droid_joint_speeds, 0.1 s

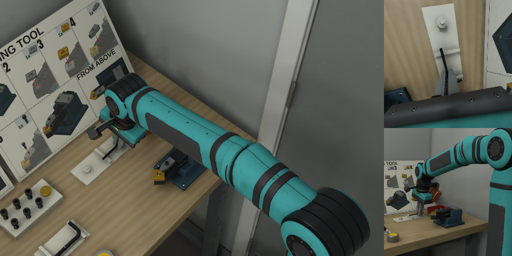R joints 17 -4 114 2 60 80, 616 -161 24, 18 -3 -98, 98 -12 18, 4. Camera 47 561 1351, 27 -52 -81, -86 -51 5

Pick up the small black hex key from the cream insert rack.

[0.00, 0.03, -0.31, -0.05, 0.73, -0.96, 1.00]
